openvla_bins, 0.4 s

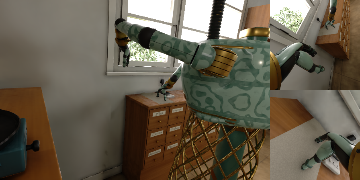R 209 61 1222, -8 96 25, -49 -26 84, 81, tips 13 -11 103, 17 86 105, 3 89 105. L -50 -133 804, -7 97 22, -12 21 -97, 46, tips 13 -9 105, 17 -69 105, 3 -69 105. Camera 1088, 7 -97 -22

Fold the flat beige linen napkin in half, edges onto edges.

129 130 122 127 127 128 255 127 128 127 128 128 128 128 128 128 128 128 128 128 128 128 147 128 128 128 128 128 128 128 128 128
